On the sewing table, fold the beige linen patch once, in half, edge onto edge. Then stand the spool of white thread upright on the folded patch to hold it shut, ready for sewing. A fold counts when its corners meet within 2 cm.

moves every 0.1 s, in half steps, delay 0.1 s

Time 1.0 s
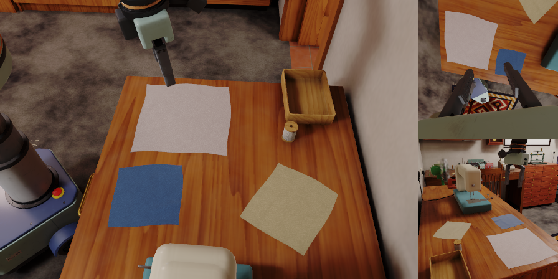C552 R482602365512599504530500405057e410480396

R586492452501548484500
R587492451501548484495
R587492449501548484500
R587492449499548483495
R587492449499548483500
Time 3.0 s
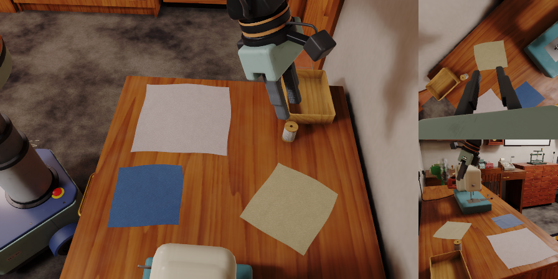C552 R531598336534591476442500418028e429522394

R496506495e500506500
R496516495e500516500
R498530496e500530500
R500542500e500542500
R500554500e500554500
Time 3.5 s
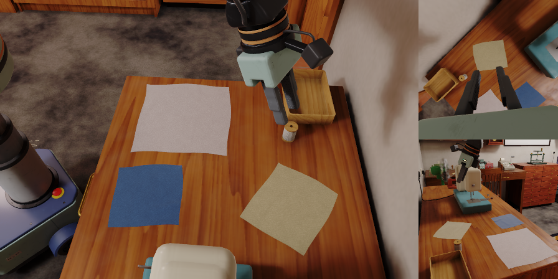C552 R531601336534591475442500419028e429524394

R500564500e500562500
R499562498e500560500
R499558498e500556500
R498552501e500552500
R498556501e500556500
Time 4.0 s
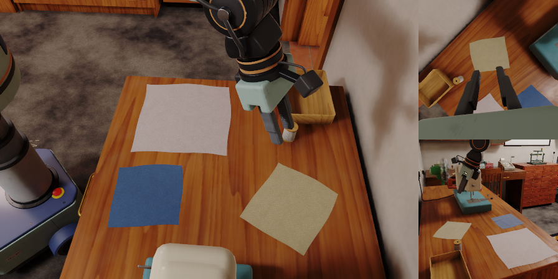C552 R531614336534591475442500419028e429537394

R500558500e500558500
R500554500e500556500
R500550500e500552500
R500548500e500550500
R498548501e500548500
